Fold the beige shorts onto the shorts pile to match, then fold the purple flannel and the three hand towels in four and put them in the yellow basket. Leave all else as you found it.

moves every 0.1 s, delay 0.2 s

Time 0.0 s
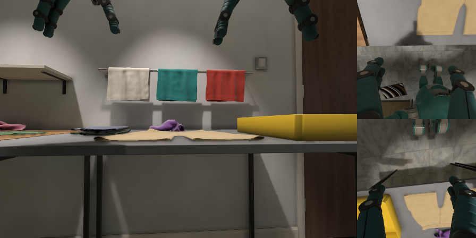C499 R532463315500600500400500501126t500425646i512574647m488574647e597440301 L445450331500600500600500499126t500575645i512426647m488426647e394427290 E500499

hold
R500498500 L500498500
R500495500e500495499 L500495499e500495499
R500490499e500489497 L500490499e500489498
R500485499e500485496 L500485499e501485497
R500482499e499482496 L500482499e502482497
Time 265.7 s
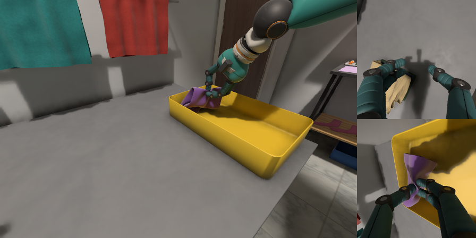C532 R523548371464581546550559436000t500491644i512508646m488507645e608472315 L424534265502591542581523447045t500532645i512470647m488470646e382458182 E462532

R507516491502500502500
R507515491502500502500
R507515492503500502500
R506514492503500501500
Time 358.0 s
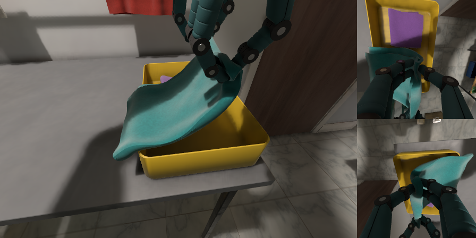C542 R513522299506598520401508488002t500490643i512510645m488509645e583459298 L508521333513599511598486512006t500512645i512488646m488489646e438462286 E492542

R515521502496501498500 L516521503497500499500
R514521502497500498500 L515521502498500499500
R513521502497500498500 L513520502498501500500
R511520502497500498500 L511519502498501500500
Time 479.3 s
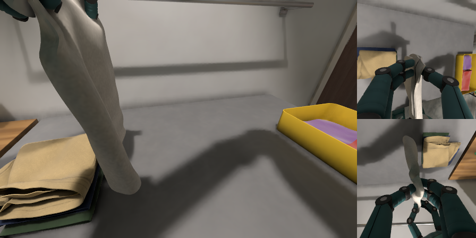C530 R470495290488585551403500477002t500491644i512510646m488510646e539439300 L461495324523592533594470517004t500510643i512489645m488490645e392467261 E486530

L500502501
hold
hold
hold
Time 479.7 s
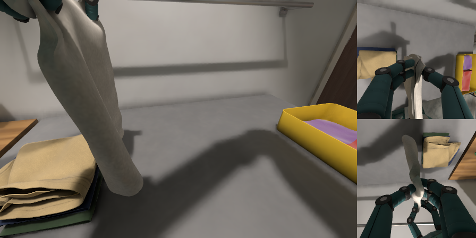C530 R470495290488585551403500477002t500491644i512510646m488510646e539439300 L461496324523592533594470518004t500510643i512489645m488490645e392468261 E486530

hold
hold
hold
hold
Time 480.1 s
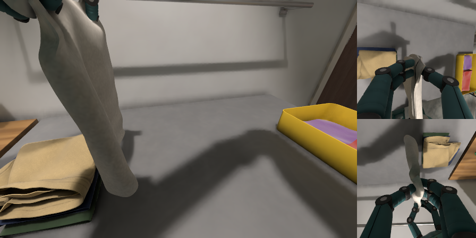C530 R470495290488585551403500477002t500491644i512510646m488510646e539439300 L461496324523592533594470517004t500510643i512489645m488490645e392468261 E486530

hold
hold
hold
hold
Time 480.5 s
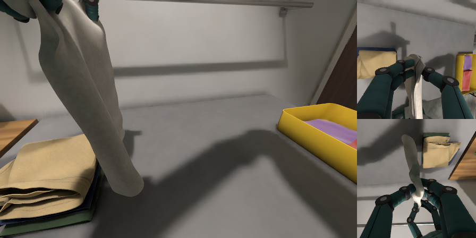C530 R470495290488585551403500477002t500491644i512510646m488510646e539439300 L461496324523592533594470517004t500510643i512489645m488490645e392468261 E486530

hold
hold
hold
hold
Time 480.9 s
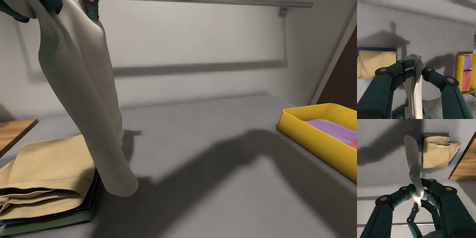C530 R470495290488585551403500477002t500491644i512510646m488510646e539439300 L461496324523592533594470517004t500510643i512489645m488490645e392468261 E486530

hold
hold
hold
hold
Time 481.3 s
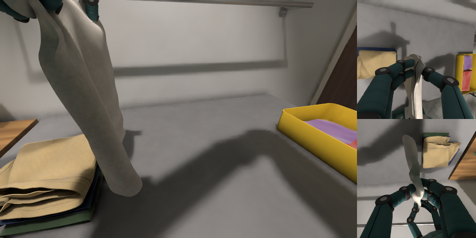C530 R470495290488585551403500477002t500491644i512510646m488510646e539439300 L461496324523592533594470517004t500510643i512489645m488490645e392468261 E486530

hold
hold
hold
hold
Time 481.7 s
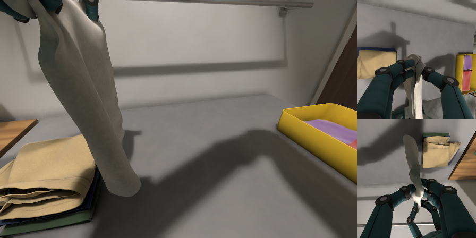C530 R470495290488585551403500477002t500491644i512510646m488510646e539439300 L461496324523592533594470517004t500510643i512489645m488490645e392468261 E486530

hold
hold
B499498500
B498495500
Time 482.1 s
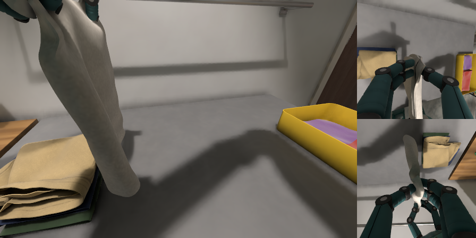C530 R470495290488585551403500477002t500491644i512510646m488510646e539439300 L461496324523592533594470517004t500510643i512489645m488490645e392468261 E486530

B498492500
B497489500
B495486500
B494484500
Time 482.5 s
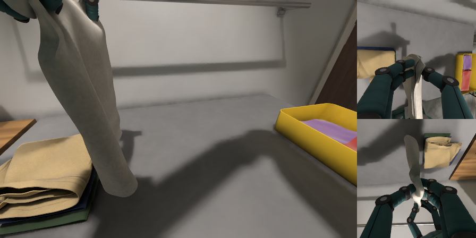C530 R470495290488585551403500477002t500491644i512510646m488510646e539439300 L461496324523592533594470517004t500510643i512489645m488490645e392468261 E486530

B494481500
B493478500
L501500501 B492476500
B491474500
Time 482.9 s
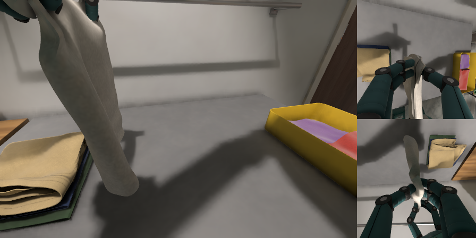C530 R470495290488585551403500477002t500491644i512510646m488510646e538439300 L461496324523592533594470517004t500510643i512489645m488490645e391468261 E486530

B490471500
B489469500
B489468500
B489467500
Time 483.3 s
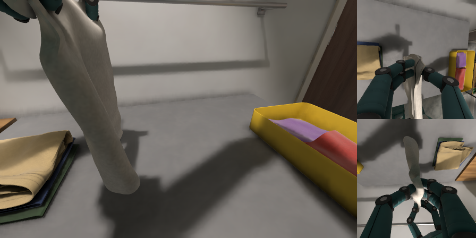C530 R470495290488585551403500477002t500491644i512510646m488510646e538439300 L461496324523592533594470517004t500510643i512489645m488490645e391468261 E486530

B489465500
B488464500
B487463500
B487462500
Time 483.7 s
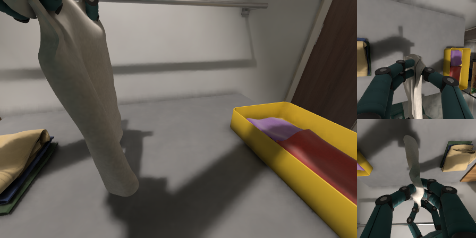C530 R470495290488585551403500477002t500491644i512510646m488510646e537439300 L461496324523592533594470517004t500510643i512489645m488490645e390468261 E486530

B487461500
B487461500
B487461500
B487462500
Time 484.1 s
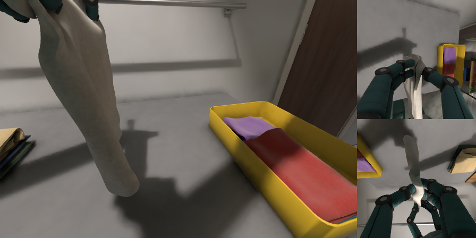C530 R470495290488585551403500477002t500491644i512510646m488510646e537439300 L461496324523592533594470517004t500510643i512489645m488490645e390468261 E486530

B488463500
B488463500
B488463500
B488465500
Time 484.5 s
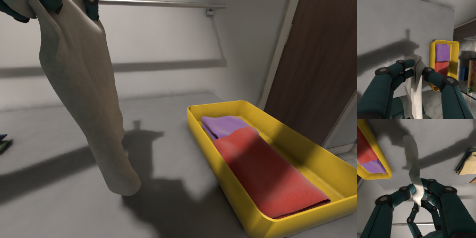C530 R470495290488585551403500477002t500491644i512510646m488510646e537439300 L461496324523592533594470517004t500510643i512489645m488490645e390468261 E486530

B488466500
B489468500
B490470500
B491472500
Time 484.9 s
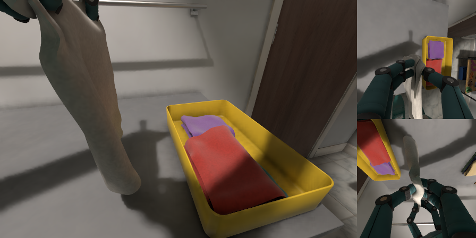C530 R470495290488585551403500477002t500491644i512510646m488510646e539439300 L461496324523592533594470518004t500510643i512489645m488490645e392468261 E486530

B491474500
B492476500
B493478500
B494481501
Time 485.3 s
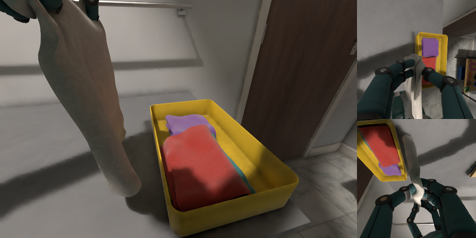C530 R470495290488585551403500477002t500491644i512510646m488510646e538439300 L461496324523592533594470518004t500510643i512489645m488490645e391468261 E486530

B494484500
B495487500
B496489500
B498492500
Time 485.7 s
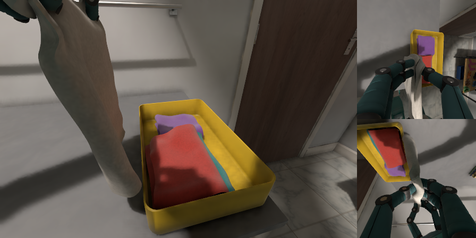C530 R470495290488585551403500477002t500491644i512510646m488510646e538439300 L461496324523592533594470518004t500510643i512489645m488490645e391468261 E486530

B499495500
hold
hold
hold
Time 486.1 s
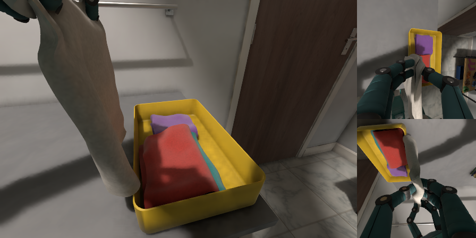C530 R470495290488585551403500477002t500491644i512510646m488510646e539439300 L461496324523592533594470518004t500510643i512489645m488490645e392468261 E486530

hold
hold
hold
hold
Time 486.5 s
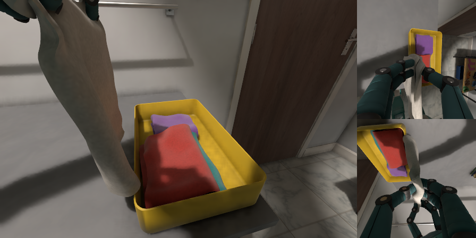C530 R470495290488585551403500477002t500491644i512510646m488510646e539439300 L461496324523592533594470517004t500510643i512489645m488490645e392468261 E486530

hold
R500500500
hold
hold
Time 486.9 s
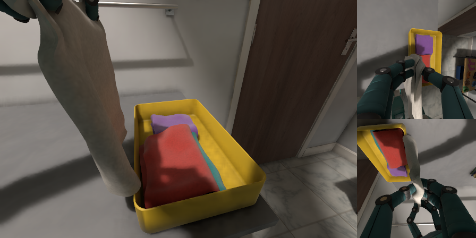C530 R470495290488585551403500477002t500491644i512510646m488510646e539439300 L461496324523592533594470517004t500510643i512489645m488490645e392468261 E486530

E504508
E514527
E523546
E524548
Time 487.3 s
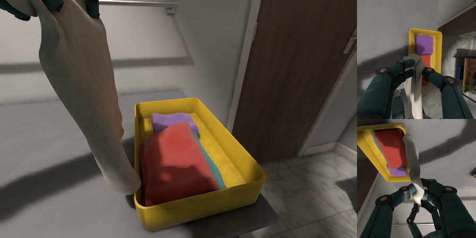C531 R470495290489585551402500478002t500491644i512510646m488510646e540439299 L462496324524592533594470517004t500510643i512489645m488490645e393467262 E487531

E516533
hold
hold
hold
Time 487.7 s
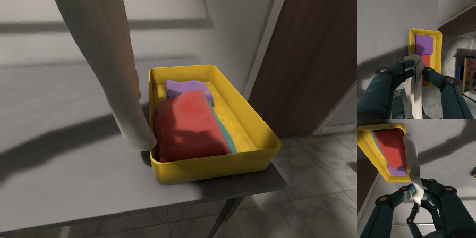C542 R476492293493585552401500487002t500491644i512510646m488510646e546435296 L470492328526592530595470508004t500510643i512489645m488490645e396464272 E492541

hold
hold
hold
R500503500499500500500 L501503500500500501500
